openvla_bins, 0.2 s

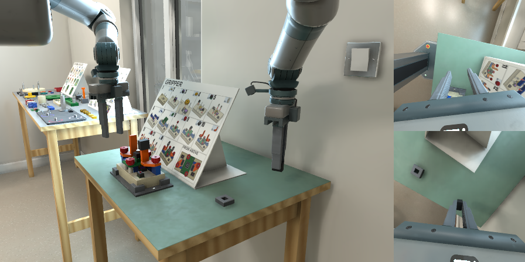R 221 87 835, 1 96 26, 53 -23 82, 16. L -286 4 1041, 0 97 25, 58 -21 79, 50. Base. Camera 367, 0 -97 -25

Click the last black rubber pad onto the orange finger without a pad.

110 101 118 127 116 126 14 128 128 128 128 128 128 99 128 128 128
